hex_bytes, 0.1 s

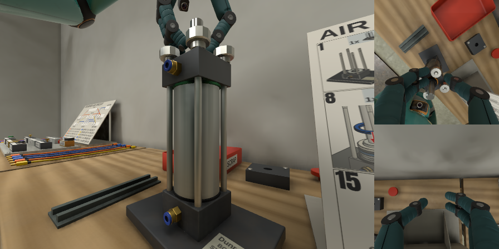R 500 -138 149, 20 94 28, 83 -1 -56, 33, tips 0 -26 145, 12 24 146, -12 24 146. L 13 -117 208, 0 100 1, 97 0 24, 27, tips 0 22 145, 12 -22 146, -12 -22 146. Base. Head 34 0. Camera 126, 0 0 100, 100 0 0

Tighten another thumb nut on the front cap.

800800800800800800BD28008008008008008008008008007F180983F800800800C9C800800800800800800800800800800800800800800
